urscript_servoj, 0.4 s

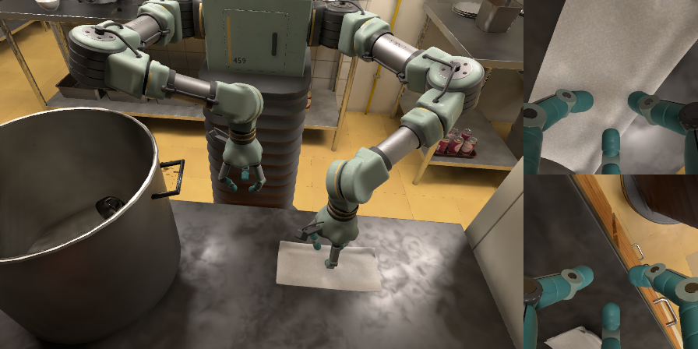R joints 99 12 -109 115 -114 83 138, 383 1 95, 0 0 -100, -50 87 0, 37, tips 0 -27 147, 23 13 147, -23 13 147. L joints 93 37 -116 93 -110 77 -87, 524 220 34, 0 -1 -100, -50 -86 1, 37, tips 0 26 146, 23 -13 147, -23 -13 147. Torso joints 446. Camera 960 82 693, -72 -4 -70, -9 100 3
servoj([1.7218, 0.2044, -1.9103, 2.0082, -1.9940, 1.4548, 2.4089]) # right
rq_move(189) # right
set_thumb([0.000, -0.027, 0.147]) # right
set_index([0.023, 0.013, 0.147]) # right
set_middle([-0.023, 0.013, 0.147]) # right
servoj([1.6302, 0.6381, -2.0260, 1.6228, -1.9221, 1.3484, -1.5114]) # left
rq_move(189) # left
set_thumb([0.000, 0.026, 0.146]) # left
set_index([0.023, -0.013, 0.147]) # left
set_middle([-0.023, -0.013, 0.147]) # left
set_torso([0.446])

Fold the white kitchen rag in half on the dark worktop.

servoj([1.7218, 0.2045, -1.9104, 2.0074, -1.9936, 1.4547, 2.4081]) # right
set_index([0.024, 0.014, 0.147]) # right
servoj([1.5835, 0.6313, -2.0298, 1.6050, -1.9437, 1.3110, -1.4928]) # left
set_thumb([0.000, 0.027, 0.146]) # left
